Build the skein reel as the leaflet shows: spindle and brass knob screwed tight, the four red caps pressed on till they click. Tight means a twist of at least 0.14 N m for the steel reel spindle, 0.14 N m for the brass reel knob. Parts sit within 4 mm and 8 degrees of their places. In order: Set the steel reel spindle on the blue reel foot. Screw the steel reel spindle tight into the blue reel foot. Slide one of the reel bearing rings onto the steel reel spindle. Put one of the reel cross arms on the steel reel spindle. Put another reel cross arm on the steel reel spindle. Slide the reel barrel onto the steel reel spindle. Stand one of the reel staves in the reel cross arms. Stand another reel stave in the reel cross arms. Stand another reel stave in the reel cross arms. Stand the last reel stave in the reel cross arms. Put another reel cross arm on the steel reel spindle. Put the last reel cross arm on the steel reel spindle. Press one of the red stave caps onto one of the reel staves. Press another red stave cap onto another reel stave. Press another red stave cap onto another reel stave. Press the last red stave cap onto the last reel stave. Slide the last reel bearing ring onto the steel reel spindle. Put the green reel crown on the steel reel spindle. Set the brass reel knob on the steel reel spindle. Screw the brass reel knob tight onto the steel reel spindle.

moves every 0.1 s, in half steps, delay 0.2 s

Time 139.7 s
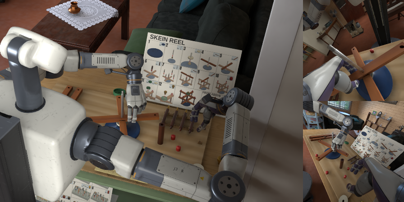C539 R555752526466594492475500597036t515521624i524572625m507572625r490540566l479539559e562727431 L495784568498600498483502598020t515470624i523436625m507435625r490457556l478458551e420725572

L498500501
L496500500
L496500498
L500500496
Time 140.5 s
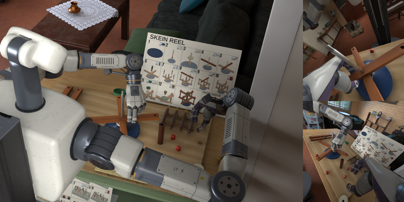C539 R555752526466594492475500597036t515521624i524572625m507572625r490540566l479539559e562727431 L495784567498600498483502599020t514470624i523436625m507435625r490457556l478458551e419725572

L499500503
L498500501
L497500499
L500502496
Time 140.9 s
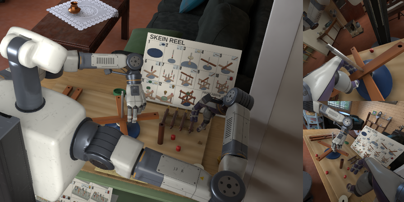C539 R555752526466594492475500597036t515521624i524572625m507572625r490540566l479539559e562727431 L495784568498600498483502599020t515471624i523435625m506436625r490457556l478458551e419725572

hold
L501502497
L501502502
hold
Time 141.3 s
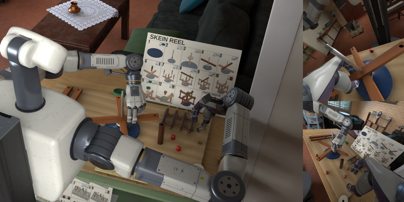C539 R555752527466594492475500597036t515521624i524572625m507572625r490540566l479539559e562727431 L495784568498600498483502599020t515471624i523436625m506436625r490457556l478458551e419725572

hold
hold
R485506511501498495500t500499500i500501500m500501500 L500506500
R470514524501498490500 L500510500t503477492i499511497m500511495
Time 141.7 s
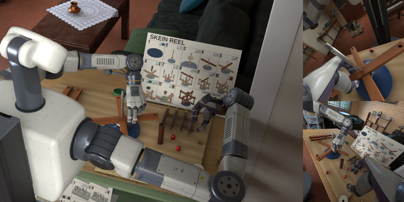C539 R555752526466594492475500597036t515521624i524572625m507572625r490540566l479539559e562727431 L495785568498600498483502599020t515471624i523436625m506436625r490457556l478458551e420726572

R449526540503500485500 L499510498t501492498i500504499m500504499
R436534553504500479500 L500502500t500501500i500499500m500499500
R420542562506500474500 L500484500t500503500i500497500m499497500
R415542565507500473500 L505468504t500504500i500495500m500495500
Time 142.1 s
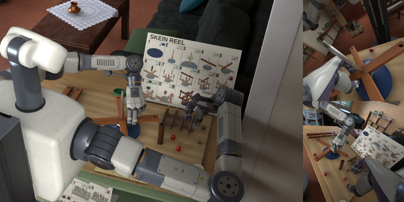C539 R547757533476597493475501597038t515520624i524573625m507573625r490540566l479539559e562732436 L495786567498600498483502599023t515472624i524435625m506435626r490457556l478458551e420726572

R414542563507500473500 L515458526500496500500t500506500i500493500m500493500r500502504l500502504
R421540556508500474500 L523462549499492498500t500505500i500496500m500496500r500501503l500501503
R441532543508500482500 L512466565496480498500t500502500r500502506l501502506e521480493
R461520529506500487500 L493470568496470498500l501500503e485482511
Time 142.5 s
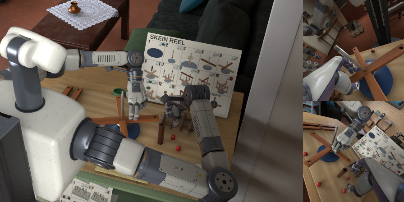C539 R531765546494600497475501597038t515520624i524573625m507573625r490540566l479539559e561743449 L498779572498600497481502598035t515478624i524428625m506428626r490458559l478460553e423723570

R479508516 L469472563494462497500r500500504l500500503e444486534
L457476550492460498500r500500502l500500502
L446478538492460498500r500500502
L442478528493460499500r500500502
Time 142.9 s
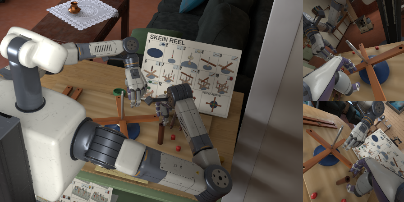C539 R526768550500600500475500597038t515520624i524573625m507573625r490540566l479539559e559747454 L494774584501600493458507591035t515478624i524428625m506428626r490459563l478460557e415721575

L438480521491460500500r500500502l501500501
L437480519489460501500r500501501
L437482515489460501500r500501501e398494519
L435482512489460504500l500501501e396490511
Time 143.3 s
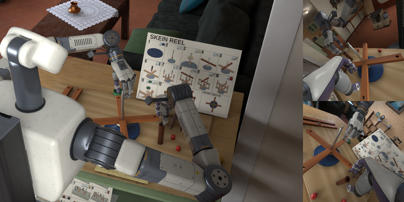C539 R526768550500600500475500597038t515520624i524573625m507573625r490540566l479539559e559747454 L482769589503599488435511575035t515478624i524428625m506428626r490459566l479460559e394721582

L438482508489460504500e399488505
L438482508489460504500e406490501
L438484508490460503500e402488494
L435484507489460504500e407484491
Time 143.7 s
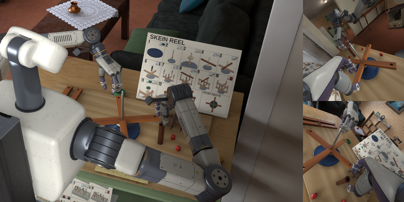C539 R526768550500600500475500597038t515520624i524573625m507573625r490540566l479539559e559747454 L470766591505598482417514554035t515478624i524428625m506428626r490460566l479461560e375718584

L433484504490460506500e409484485
L434484501490462506500e410484480
L436482500491462505500
L436484500490460506500
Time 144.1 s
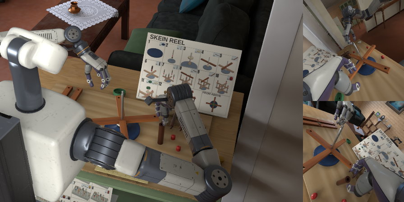C539 R526768550500600500475500597038t515520624i524573625m507573625r490540566l479539559e559747454 L457762591508597477405514528035t515478624i524428625m506428626r490460566l479461560e356715581

L434484501490460506500
L429486501490460506500
L427484500491462508500
L423482498491460508500
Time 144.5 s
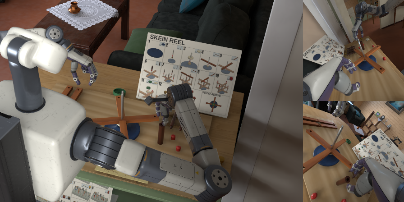C539 R526768550500600500475500597038t515520624i524573625m507573625r490540566l479539559e559747454 L444759591511596473401511500035t515478624i524428625m506428626r490460566l479461560e340712575

L420482497491462508500e421480446
L416482497491462508500e422480441
L411480498492462509500
L411480498493464508500
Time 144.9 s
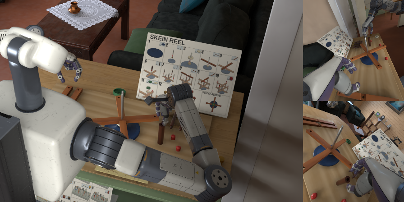C539 R526768550500600500475500597038t515520624i524573625m507573625r490540566l479539559e559747454 L428756591514595470404506473035t515478624i524428625m506428626r490460566l479461560e324709564

L425482497494472506500
L443486498496482505500
L469492499
L489498501498498501500
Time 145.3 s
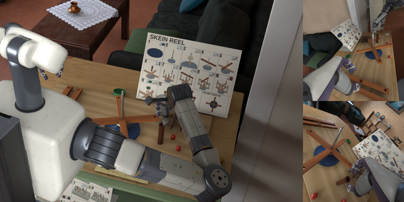C539 R526768550500600500475500597038t515520624i524573625m507573625r490540566l479539559e559747454 L413752590516594470411500454035t515478624i524428625m506428626r490460566l479461560e313709553

hold
hold
hold
R500514500
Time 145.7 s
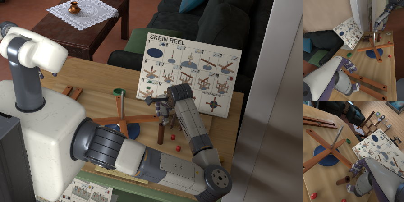C539 R526768550500600500475500597038t515520624i524573625m507573625r490540566l479539559e559747454 L411752590516594469412500453035t515478624i524428625m506428626r490460566l479461560e312709552

R503530501
R503540501
R503540501
R500536500
R500530500
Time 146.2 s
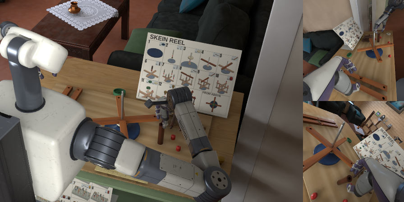C539 R527773550500600500475500597038t515520624i524573625m507573625r490540566l479539559e558749452 L411752590516594469412500453035t515478624i524428625m506428626r490460566l479461560e312709552

R500518500
hold
hold
Rt500505500i500496500m500495500
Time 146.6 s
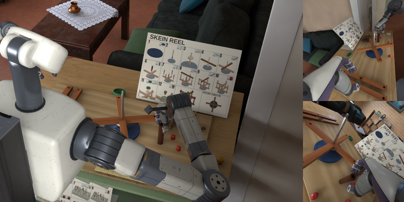C539 R527779550500600500475500597038t515520624i524573625m507573625r490540566l479539559e558750451 L411752590516594469412500453035t515478624i524428625m506428626r490460566l479461560e312709552

hold
Rt500505500i500496500m500495500
Rt500504500i500496500m500495500
Rt500504500i500496500m500495500
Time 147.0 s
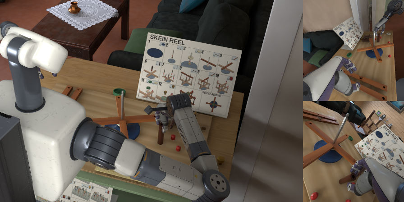C539 R527779550500600500475500597029t515525624i524569625m507568625r490540566l479539559e558750451 L411752590516594469412500453035t515478624i524428625m506428626r490460566l479461560e312709552

Rt500504500i500496500m500495500
Rt500504500i500496500m500495500
Rt500504500i500496500m500495500
Rt500499500i500495500m500501500
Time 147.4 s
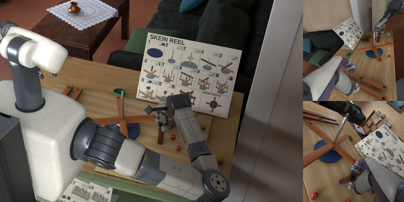C539 R527778550500600500475500597019t515529624i524565625m507562625r490540566l479539559e558750451 L411752590516594469412500453035t515478624i524428625m506428626r490460566l479461560e312709552

Rt500504499i499499499m500499499
Rt501511497i499497499m499496498r500500497l500501498
Rt501514496i499497498m499494498l501500497
Rt501509498m500496499r500500497l501501497
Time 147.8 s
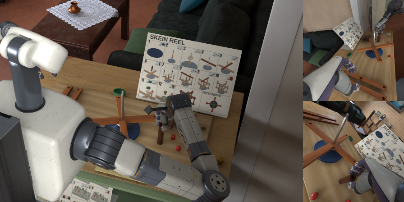C539 R527778550500600500475500597017t515530624i524564625m506561625r490540565l479539559e558750451 L411752590516594469412500453035t515478624i524428625m506428626r490460566l479461560e312709552

Rt501510497i499494498m500496498r500500497l501501497
R498492501
R497480502m500495498r500500497l500500498
R492456507t501510497i499493498r500501497l500500498
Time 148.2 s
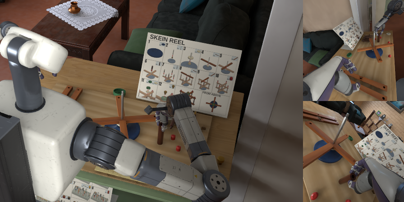C539 R527778550500600500475500597015t515532624i524564625m506560625r490541561l479540555e558750451 L411752590516594469412500453035t515478624i524428625m506428626r490460566l479461560e312709552

R482434513l500500498
R469414518t501511497r500501497l500501498
R457406522499498498500
R449402524t501512496r500501498l500501499
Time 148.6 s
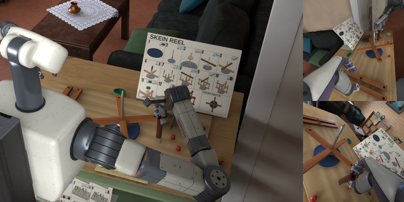C539 R523767552500600500475500597015t515531624i524564625m506560625r490541558l479540552e559748458 L411752590516594469412500453035t515478624i524428625m506428626r490460566l479461560e312709552

R441400526i499493498l500501499
R435402528m500494498r500501499
R432408527t501512496
R430414526t501513496i498492498
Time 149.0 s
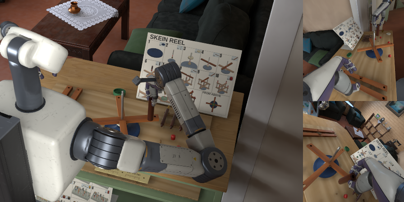C539 R512747557501600500474500597015t515532624i524564625m506560625r490542556l478542551e557744477 L411752590516594469412499453035t515478624i524428625m506428626r490460566l479461560e312709552

R425414526m499494497
R422420528501502502500e468436594
R423430526t501514496e471430579
R434454521e474446559
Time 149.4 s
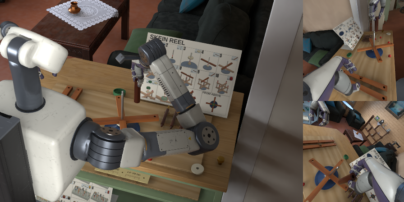C539 R498730563501600500474500597015t515532624i523564625m506560625r490543556l478542551e551734497 L411752590516594469412499453035t515478624i524428625m506428626r490460566l479461560e312709552

R451480514
R473500509
hold
R498502501
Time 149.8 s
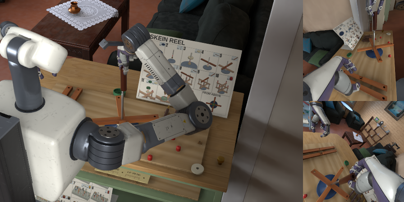C539 R487724566500600500475500597015t515532624i523564625m506560624r490543556l478542551e547727506 L411752590516594469412500453035t515478624i524428625m506428626r490460566l479461560e312709552

hold
hold
R503504501501500502500
R506506499
R506506499501500502500
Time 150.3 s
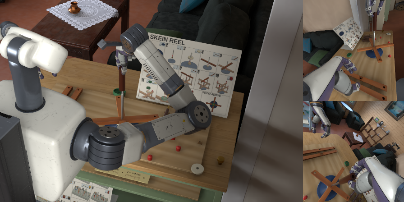C539 R487725566500600500475500597015t515532624i523564625m506560624r490543556l478542551e547728506 L411752590516594469412500453035t515478624i524428625m506428626r490460566l479461560e312709552

hold
R500508500
R500516500
R500522500
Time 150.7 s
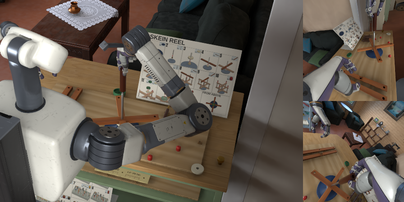C539 R488726566499600501475499597015t515532624i523564625m506560624r490543556l478542551e548729505 L411752590516594469412500453035t515478624i524428625m506428626r490460566l479461560e312709552

R500520500
R498520501
R500518500
R500512500
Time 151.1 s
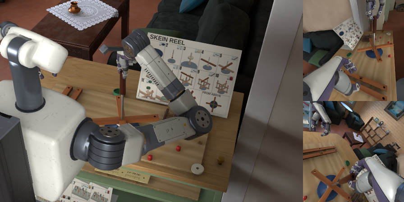C539 R487730566499600501475499597015t515532624i523564625m506560624r490543556l478542551e548732503 L411752590516594469412500453035t515478624i524428625m506428626r490460566l479461560e312709552

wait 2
R500500500
hold
R500508500
R499524498
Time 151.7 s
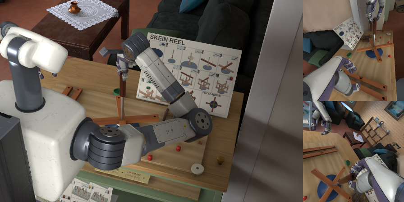C539 R487731566499600501475499597015t515532624i523564625m506560624r490543556l478542551e548733503 L411752590516594469412500453035t515478624i524428625m506428626r490460566l479461560e312709552

R499542498t500514496i499491497
R500558500
R500566500
R498568501
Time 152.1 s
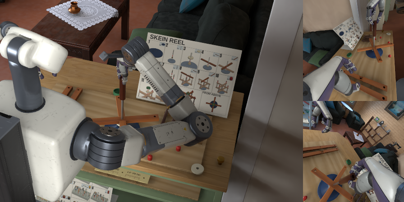C539 R487739566499600501475499597015t514532624i524563625m506560624r490543556l478542551e549737500 L411752590516594469412500453035t515478624i524428625m506428626r490460566l479461560e312709552

R498570501
R500570500
R503564501
R503554501
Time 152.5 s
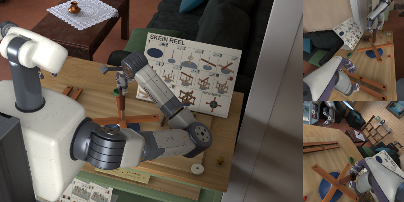C539 R487753566499600501475499597015t514532624i524563625m506560624r490543556l478542551e549745495 L411752590516594469412500453035t515478624i524428625m506428626r490460566l479461560e312709552

R500542500
R499530498
R502516499
R502508499
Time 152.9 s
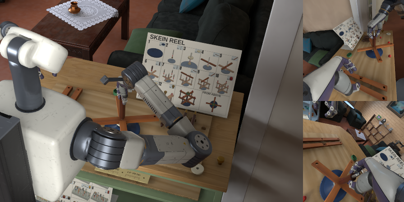C539 R487762566499600501475499597014t514532624i524563625m506560624r490543556l478542551e549749491 L411752590516594469412500453035t515478624i524428625m506428626r490460566l479461560e312709552

hold
Rt503514496
hold
Rt502510497i499494498m500495498
Rt500504499i499498499m500498499
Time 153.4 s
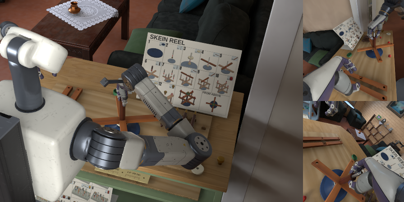C539 R487762566499600501475499597014t514532624i524563625m506560624r490543556l478542551e549749490 L411752590516594469412500453035t515478624i524428625m506428626r490460566l479461560e312709552

Rt499499500i500501500m500501500
Rt500497500i500503500m500503500
Rt500495500i500505500m500505500
Rt501490500i500510500m500513500r500499502l500499504
Ri500507500m500511500r500498506l500499503
Ri500503500r500500505l501498506
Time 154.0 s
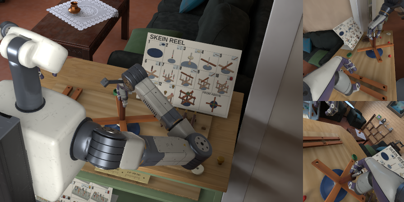C539 R488763566499600501475499597027t514526624i524570625m506567625r490542557l478541552e549750490 L411752590516594469412500453035t515478624i524428625m506428626r490460566l479461560e312709552

Rm500501501r500499503l500499503
Rr500500502l500500503
R501496502r500500502l500500502
R500482500r500500502
